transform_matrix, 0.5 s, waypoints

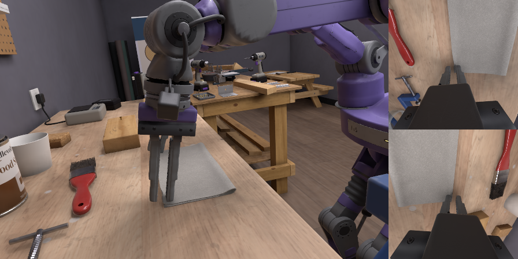R 709 78 901, 36 -1 -93, 93 -1 36, 13. L 713 291 899, 21 0 -98, -98 1 -21, 13. Camera 713 664 1107, -16 -94 -29, -97 20 -11
right matrix: 0.012 0.933 0.359 0.709 1.000 -0.010 -0.007 0.078 -0.003 0.359 -0.933 0.901; gripper: 0.013
left matrix: -0.006 -0.978 0.209 0.713 -1.000 0.006 0.002 0.291 -0.004 -0.209 -0.978 0.899; gripper: 0.013

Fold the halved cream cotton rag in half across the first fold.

right matrix: 0.012 0.933 0.360 0.687 1.000 -0.010 -0.007 0.067 -0.003 0.360 -0.933 0.936; gripper: 0.026
left matrix: 0.051 -0.978 0.201 0.712 -0.999 -0.051 0.003 0.292 0.007 -0.201 -0.979 0.912; gripper: 0.016
